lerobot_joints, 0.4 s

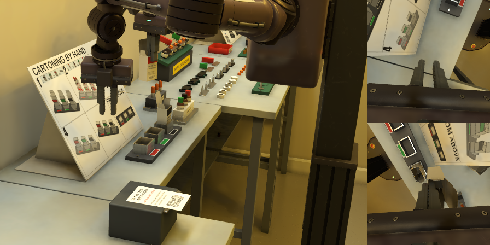R joints 127 24 -115 111 -70 28 102, 431 -75 232, 1 -1 -100, 95 -31 1, 0. L joints 120 74 -116 119 -81 14 57, 411 299 185, 4 -17 -98, -97 -23 0, 15. Torso joints 782. Base. Camera -101 1540 612, 24 -92 -32, -96 -27 6
{"right_j1.pos": 127.2, "right_j2.pos": 24.1, "right_j3.pos": -115.1, "right_j4.pos": 110.9, "right_j5.pos": -70.1, "right_j6.pos": 27.7, "right_j7.pos": 102.5, "right_grip.pos": 0, "left_j1.pos": 120.5, "left_j2.pos": 74.5, "left_j3.pos": -115.7, "left_j4.pos": 118.5, "left_j5.pos": -81.1, "left_j6.pos": 14.2, "left_j7.pos": 57.0, "left_grip.pos": 14, "t1.pos": 781.6, "forward.pos": 0.0, "left.pos": 0.0, "turn_left.pos": 0.0}

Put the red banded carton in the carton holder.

{"right_j1.pos": 126.7, "right_j2.pos": 11.2, "right_j3.pos": -108.9, "right_j4.pos": 110.2, "right_j5.pos": -67.0, "right_j6.pos": 29.8, "right_j7.pos": 108.0, "right_grip.pos": 0, "left_j1.pos": 120.4, "left_j2.pos": 74.4, "left_j3.pos": -115.8, "left_j4.pos": 118.5, "left_j5.pos": -80.9, "left_j6.pos": 14.1, "left_j7.pos": 57.0, "left_grip.pos": 14, "t1.pos": 782.6, "forward.pos": 0.0, "left.pos": -0.1, "turn_left.pos": 0.0}
